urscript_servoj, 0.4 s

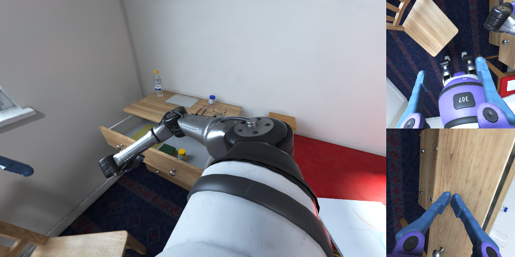R joints 66 32 -99 78 -144 97 58, 548 -356 764, 19 -72 -67, -9 -69 72, 2. L joints 110 11 -89 87 -70 96 -103, 445 0 1112, 0 0 -100, 0 -100 0, 100. Torso joints 229. Camera 80 -77 1332, 36 -70 -61, -89 -46 0
servoj([1.1523, 0.5561, -1.7350, 1.3559, -2.5090, 1.6900, 1.0128]) # right
rq_move(250) # right
servoj([1.9276, 0.1970, -1.5509, 1.5235, -1.2241, 1.6740, -1.7930]) # left
rq_move(0) # left
set_torso([0.229])

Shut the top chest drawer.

servoj([1.1539, 0.6309, -1.7406, 1.3716, -2.5204, 1.6373, 0.9840]) # right
rq_move(240) # right
servoj([1.9281, 0.1919, -1.5514, 1.5191, -1.2241, 1.6750, -1.7924]) # left
